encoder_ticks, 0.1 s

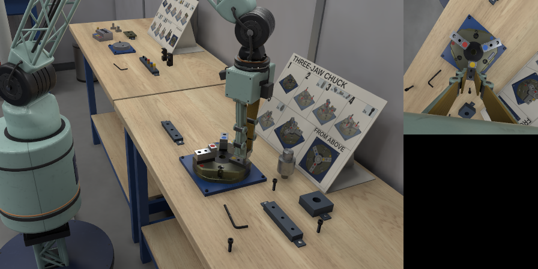R joints 42 29 104 0 46 17, 567 -493 111, 0 0 -100, 86 52 0, 24. Torso joints 28. Base. Camera 53 -1352 717, 35 79 -50, 92 -39 3
2531,2381,3235,2046,2576,2236,24,28,0,0,2048

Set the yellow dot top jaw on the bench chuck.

2531,2382,3237,2047,2573,2236,0,28,0,0,2048
